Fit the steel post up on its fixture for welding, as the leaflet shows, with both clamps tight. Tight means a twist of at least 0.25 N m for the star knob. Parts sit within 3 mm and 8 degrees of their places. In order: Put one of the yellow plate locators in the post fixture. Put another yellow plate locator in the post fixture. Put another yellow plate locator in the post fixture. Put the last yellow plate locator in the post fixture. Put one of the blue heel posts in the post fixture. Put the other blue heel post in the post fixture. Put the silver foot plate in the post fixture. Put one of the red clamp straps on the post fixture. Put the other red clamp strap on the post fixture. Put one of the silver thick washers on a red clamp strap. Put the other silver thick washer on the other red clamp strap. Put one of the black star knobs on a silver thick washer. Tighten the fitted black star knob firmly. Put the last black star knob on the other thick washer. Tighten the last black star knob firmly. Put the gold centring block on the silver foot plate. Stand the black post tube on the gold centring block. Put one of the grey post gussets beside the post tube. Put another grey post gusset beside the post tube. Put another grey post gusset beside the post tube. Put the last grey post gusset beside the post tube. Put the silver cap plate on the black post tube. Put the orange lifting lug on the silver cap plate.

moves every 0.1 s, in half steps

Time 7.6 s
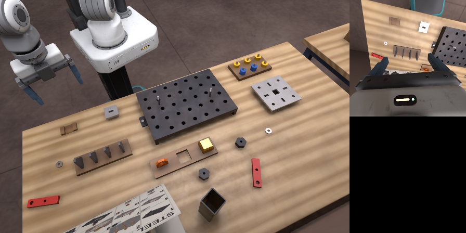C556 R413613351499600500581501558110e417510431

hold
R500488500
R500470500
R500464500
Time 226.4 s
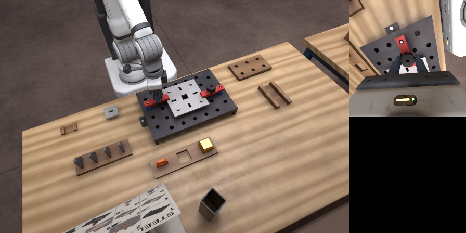C556 R475661382499600500504500600039e438557452

R500502500500606500500
R500502500500606500500
R500502500500608500500
R500502500502608501500
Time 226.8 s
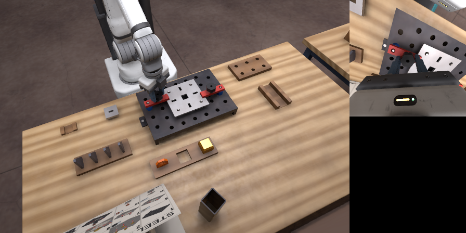C556 R477661382500600500573500568039e437557453

R500502500502606501500
R500502500500606500500
R500504500500606500500
R498504499500606500500
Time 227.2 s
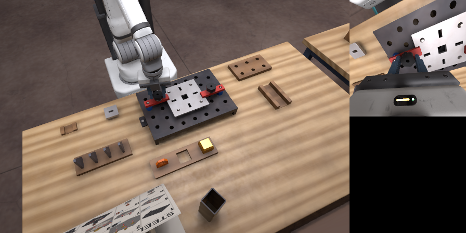C556 R477661382500600501600500496039e437557453

R498504499500606500500
R498502499500606500500
R498502499500606500500
R498502499500608500500
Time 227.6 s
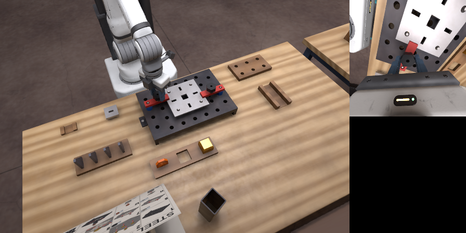C556 R477661380501600501568500427039e437557453

R498502499500608500500
R498502499500606500500
R498502499502606501500
R498502499502606501500
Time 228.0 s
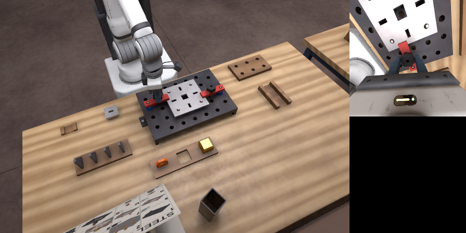C556 R476661380501600500496500400039e437557453

R497502500500606500500
R497502500500606500500
R497502500500600500500
R497502500500562500500
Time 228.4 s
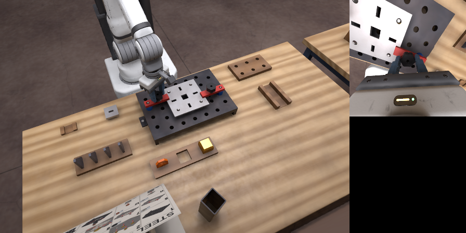C556 R475661380501600499428500431039e437557453

R497502500500524500500
hold
hold
R500500500
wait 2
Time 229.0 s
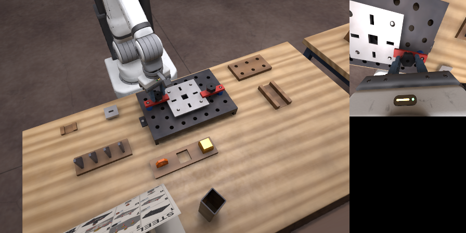C556 R475661380501600499421500439039e437557453

hold
R500500500500500500515
R500500500500500500510
hold
hold
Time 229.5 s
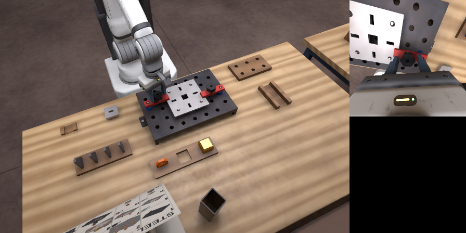C556 R475661380501600499421500439049e437557453

R500500500500496500500
R498500499500464500500
R498500499500422500500
R500500500500400500500
